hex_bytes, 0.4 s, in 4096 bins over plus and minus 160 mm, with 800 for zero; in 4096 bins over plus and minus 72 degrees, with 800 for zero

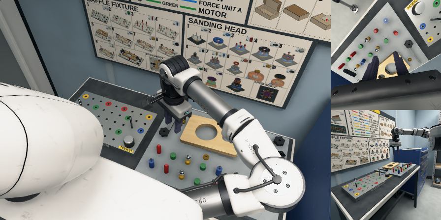R 22 668 544, 0 100 0, -61 0 79, 36. Base. Camera 887, 0 74 67, 100 0 0

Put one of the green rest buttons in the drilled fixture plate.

7EB824BC77FE80094DAB6800800800
